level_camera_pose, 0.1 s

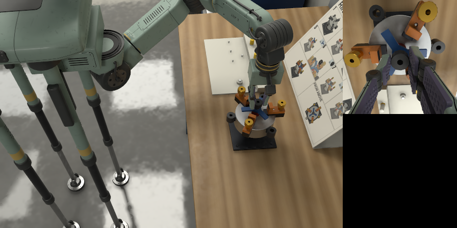R 227 843 699, 0 100 0, -100 0 -1, 26. Base. Camera 1009, -3 79 61, 100 4 0
R557711425500600500400500499026 B500500500

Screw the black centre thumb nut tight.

R557711425500600500411500546017
